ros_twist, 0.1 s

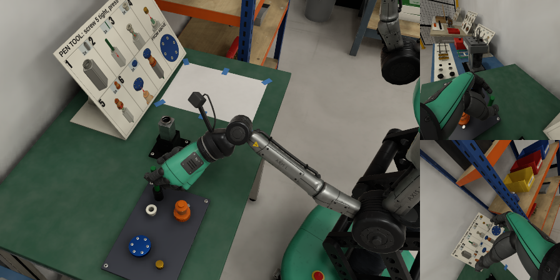R 507 -31 447, 61 74 -29, 70 -67 -24, 96, tips 15 -12 123, 21 106 124, 4 106 125, -13 107 122, -28 104 102. L 499 455 139, 72 7 -69, 9 -100 0, 18, tips 15 -23 125, 15 -69 125, 6 -43 74, -10 -40 66, -21 -39 59. Base. Camera 108 764 841, 38 -50 -78, -79 -61 0

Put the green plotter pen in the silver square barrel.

right_twist: {linear: {x: 0.000, y: 0.000, z: 0.000}, angular: {x: 0.00, y: 0.00, z: 0.00}}
right_gripper: {position: 0.096}
right_thumb: {thumb_x: 0.000, thumb_y: 0.000, thumb_z: 0.000}
right_index: {index_x: 0.000, index_y: 0.000, index_z: 0.000}
right_middle: {middle_x: 0.000, middle_y: 0.000, middle_z: 0.000}
right_ring: {ring_x: 0.000, ring_y: 0.000, ring_z: 0.000}
right_little: {little_x: 0.000, little_y: 0.000, little_z: 0.000}
left_twist: {linear: {x: 0.000, y: 0.000, z: 0.000}, angular: {x: 0.00, y: 0.00, z: 0.00}}
left_gripper: {position: 0.014}
left_thumb: {thumb_x: 0.000, thumb_y: -0.038, thumb_z: 0.000}
left_index: {index_x: 0.000, index_y: 0.000, index_z: 0.000}
left_middle: {middle_x: 0.000, middle_y: 0.000, middle_z: 0.000}
left_ring: {ring_x: 0.000, ring_y: 0.000, ring_z: 0.000}
left_little: {little_x: 0.000, little_y: 0.000, little_z: 0.000}
cmd_vel: {linear: {x: 0.000, y: 0.000}, angular: {z: 0.00}}
